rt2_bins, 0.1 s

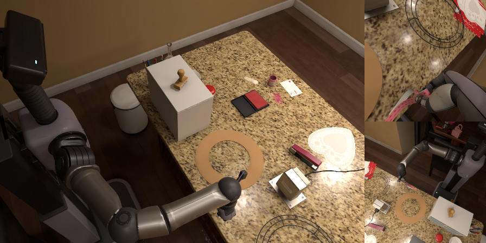R 439 -456 74, -1 57 -82, 1 -82 -57, 0, tips 14 33 103, 14 45 104, 5 38 53, -8 36 47. Camera 166 -666 1026, 29 50 -82, 87 -49 0

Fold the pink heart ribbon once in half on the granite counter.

0 128 125 125 131 128 128 255 128 128 128 128 128 128 128 128 128 128 128 128
